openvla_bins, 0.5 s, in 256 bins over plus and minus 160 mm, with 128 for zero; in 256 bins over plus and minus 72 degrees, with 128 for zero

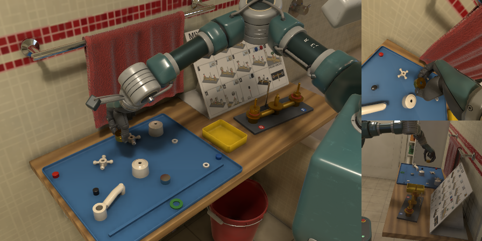R -159 34 939, -1 82 57, -53 -49 69, 28, tips 14 25 125, 23 67 125, 6 68 125, -11 43 56, -22 42 51. Base. Camera 698, 1 -82 -57

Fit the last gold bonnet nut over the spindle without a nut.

205 107 145 128 139 135 35 128 128 128 128 128 128 128 128 128 128 128 128 128 128 128 128 128 128
